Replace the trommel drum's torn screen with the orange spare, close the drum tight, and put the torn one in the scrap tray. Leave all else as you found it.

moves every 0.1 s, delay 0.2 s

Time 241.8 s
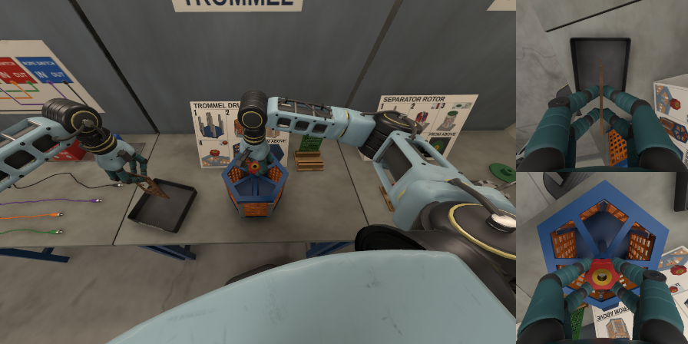C557 R497617332500600500412500548022t519481630i519519631m481517630r481483630e572570317 L404613321500600500526500597000t519506631i519492631m481492630r481506630e382555248

R500499498500518500500
R500499497500519500500
R500499497500519501500
R500499498500519501500
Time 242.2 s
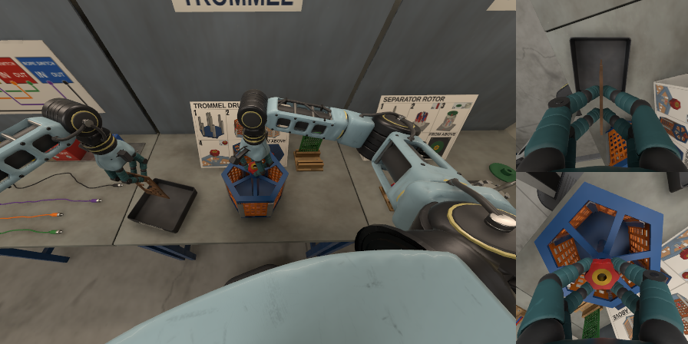C557 R497617332501600500425500567022t519481630i519519631m481517630r481483630e572570317 L404613321500600500526500597000t519506631i519492631m481492630r481506630e382555248

R500499498500518500500e500499501
R500499498500518500500
R500499498500518500500
R500499498500519500500
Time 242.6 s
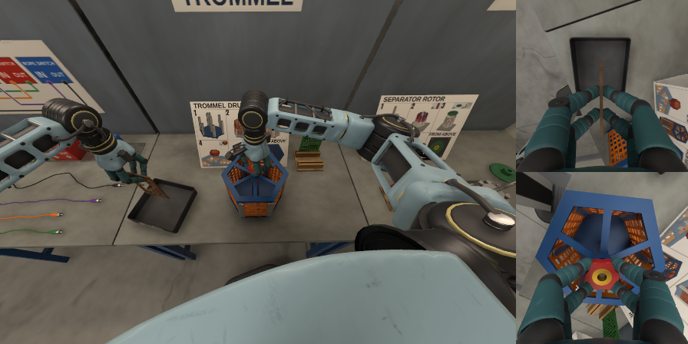C557 R497617332500600500440500580022t519481630i519519631m481517630r481483630e572571317 L404613321500600500526500597000t519506631i519492631m481492630r481506630e382555247

R500499498500519500500
R500499498500519500500
R499499498500518500500
R499499498500518500500
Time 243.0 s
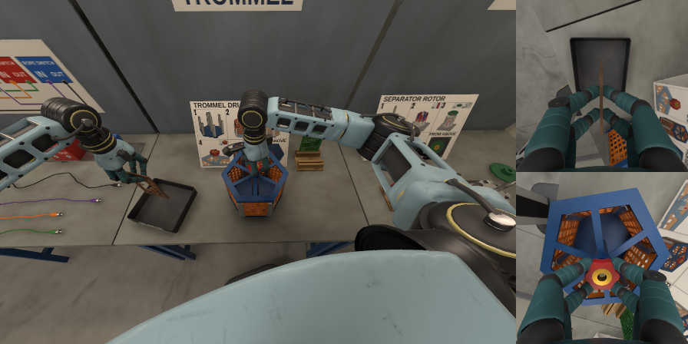C557 R497617332501600500463500593022t519481630i519519631m481517630r481483630e572571317 L404613321500600500526500597000t519506631i519492631m481492630r481506630e382555248

R499499498500518501500
R499499499500519501500
R499499499500519500500
R499499498500519500500
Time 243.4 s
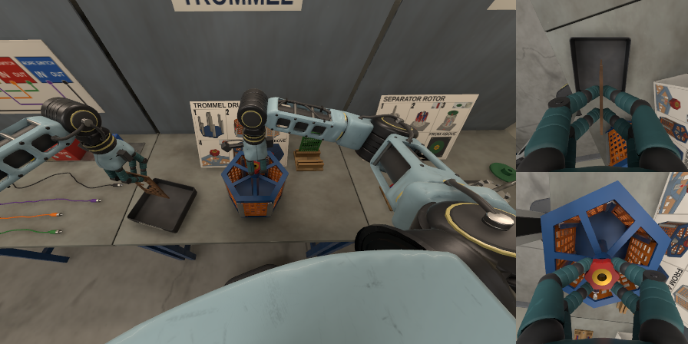C557 R497617332501600500484500599022t519481630i519519631m481518630r481483630e571572317 L404613321500600500526500597000t519506631i519492631m481492630r481506630e382555248

R499499499501518500500
R499500499501518500500
R498499499500518500500
R498499500500519500500
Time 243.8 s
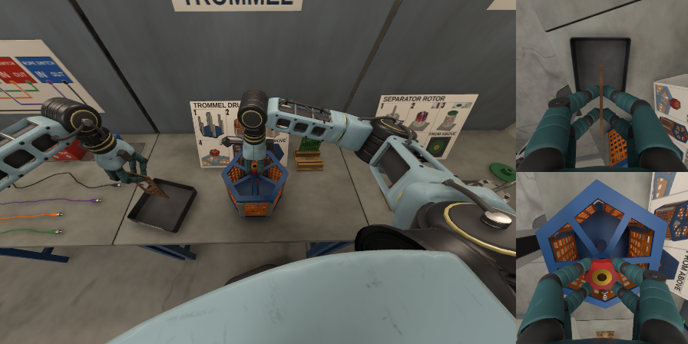C557 R497617332501600500504500600022t519481630i519519631m481518630r481483630e571573316 L404613321500600500526500597000t519506631i519492631m481492630r481506630e382555248

R498499500500519501500
R498499500500519501500
R498499500500519500500e499500500
R498499499501518500500
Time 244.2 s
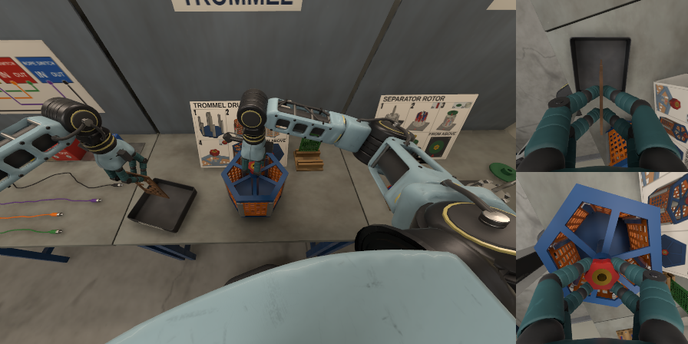C557 R497617332501600500529500596022t519481630i519519631m481517630r481482630e570574316 L404613321500600500526500597000t519506631i519492631m481492630r481506630e382555248

R498499499501518500500
R499499499501519500500
R499499499500519500500
R499499499500519500500
